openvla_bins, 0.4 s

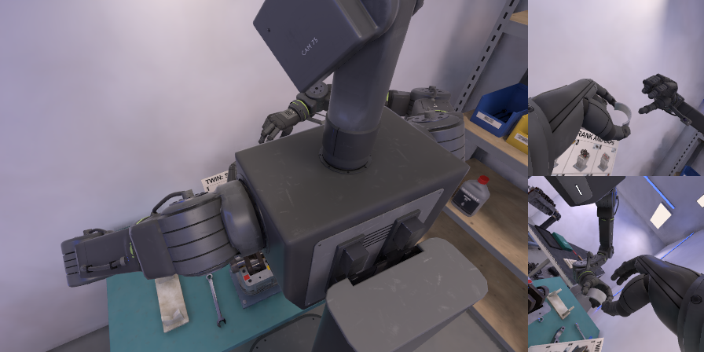R 16 -85 808, -52 78 35, -55 1 -83, 39, tips 13 13 104, 20 65 105, 5 65 105, -8 34 56, -18 33 50. L -22 -33 829, 85 -43 30, 52 79 -33, 25, tips 12 -12 104, 13 -62 105, 5 -38 52, -9 -36 47, -18 -35 43. Base. Camera 976, -4 -70 -72

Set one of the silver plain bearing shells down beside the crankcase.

126 129 127 128 128 128 126 128 128 128 128 128 128 128 128 128 128 128 128 128 128 128 126 129 127 128 128 128 32 129 129 128 128 128 128 128 128 128 128 128 128 128 128 128 128 129 128
